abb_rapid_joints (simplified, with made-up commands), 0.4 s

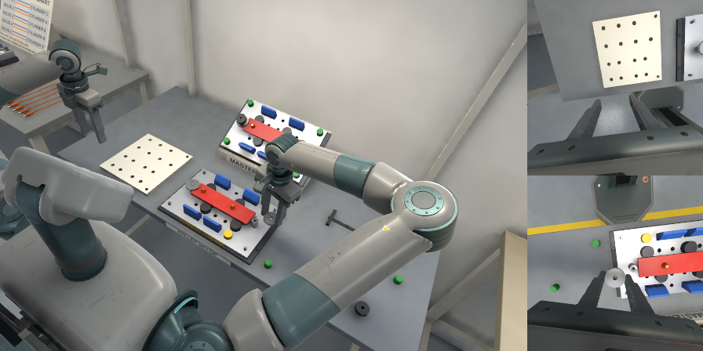R joints 119 32 -111 119 -71 75 95, 501 -125 112, 0 0 -100, 26 97 0, 46. L joints 104 84 -76 120 106 -113 40, 399 493 185, 0 0 -100, 0 -100 0, 66. Torso joints 623. Base. Camera -45 -347 867, 64 31 -71, 52 -85 9
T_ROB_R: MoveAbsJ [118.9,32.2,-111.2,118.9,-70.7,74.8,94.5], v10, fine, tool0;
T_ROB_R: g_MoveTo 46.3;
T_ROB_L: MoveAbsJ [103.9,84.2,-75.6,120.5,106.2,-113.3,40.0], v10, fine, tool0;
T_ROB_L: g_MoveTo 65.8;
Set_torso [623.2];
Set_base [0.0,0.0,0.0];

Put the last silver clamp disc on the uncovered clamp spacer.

T_ROB_R: MoveAbsJ [116.8,25.5,-110.0,116.8,-71.4,72.6,99.2], v150, fine, tool0;
T_ROB_R: g_MoveTo 36.2;
T_ROB_L: MoveAbsJ [104.0,84.2,-75.5,120.5,106.4,-113.3,40.2], v10, fine, tool0;
